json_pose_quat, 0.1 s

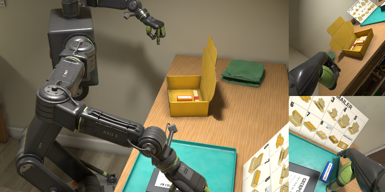R 310 -708 954, 4 5 -100, 83 -56 0, 96, tips 15 -14 122, 21 104 125, 4 108 124, -13 109 121, -28 106 101. L 425 295 1022, 19 -18 -97, -70 67 -26, 0, tips 21 -44 81, 18 -48 125, 6 -43 74, -10 -40 67, -22 -38 60. Base. Camera 67 -1422 1732, 14 85 -50, 98 -17 -2
{"right": {"position": [0.310, -0.708, 0.954], "rotation": [0.013, -0.883, -0.468, -0.030], "gripper": 0.096, "thumb": [0.015, -0.014, 0.122], "index": [0.021, 0.104, 0.125], "middle": [0.004, 0.108, 0.124], "ring": [-0.013, 0.109, 0.121], "little": [-0.028, 0.106, 0.101]}, "left": {"position": [0.425, 0.295, 1.022], "rotation": [0.052, -0.388, 0.912, -0.121], "gripper": 0.000, "thumb": [0.021, -0.044, 0.081], "index": [0.018, -0.048, 0.125], "middle": [0.006, -0.043, 0.074], "ring": [-0.010, -0.040, 0.067], "little": [-0.022, -0.038, 0.060]}, "base": [0.000, 0.000, 0.000]}

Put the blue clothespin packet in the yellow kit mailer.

{"right": {"position": [0.312, -0.708, 0.935], "rotation": [0.009, -0.884, -0.468, -0.022], "index": [0.021, 0.106, 0.123], "ring": [-0.012, 0.108, 0.121], "little": [-0.028, 0.105, 0.102]}, "left": {"position": [0.425, 0.295, 1.023], "index": [0.017, -0.048, 0.125], "ring": [-0.010, -0.040, 0.066]}}
